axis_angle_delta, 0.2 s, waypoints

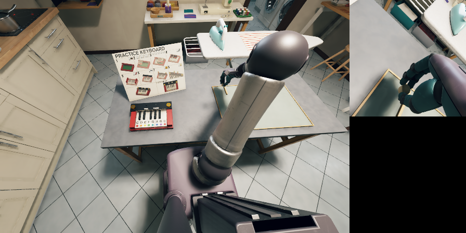R 565 -226 98, 0 0 -100, 99 12 0, 12, tips 15 33 124, 24 59 125, 6 61 125, -10 43 56, -22 42 51. Base. Head -4 60. Camera 9 147 667, 50 -4 -87, -8 -100 0

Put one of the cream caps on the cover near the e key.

position: -1.9 8.6 0.6; rotation: 0.01 0.22 -0.98 1.0; gripper: 0.0; thumb: 0.0 0.8 -0.2; index: -0.1 -0.4 -0.2; middle: 0.0 -0.4 -0.1; ring: 0.0 0.0 0.0; little: 0.0 0.0 0.0
base: 0.0 0.0 0.0
